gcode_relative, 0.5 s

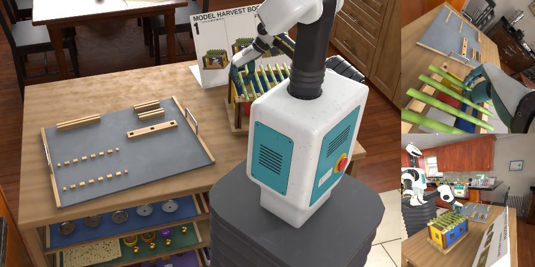R 476 -429 164, 0 0 -100, 66 75 0, 8, tips 16 35 125, 24 58 125, 7 58 125, -10 42 58, -22 42 52. Base. Camera -380 670 1076, 54 -55 -64, -73 -69 -2

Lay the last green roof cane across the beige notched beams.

G91 G1 X0.0 Y0.8 Z-0.6 A0.0 B0.0 C0.0 S14.5
M100 (thumb) -0.7 -10.1 1.6
M100 (index) 1.1 6.7 1.1
M100 (middle) 0.0 7.2 1.4
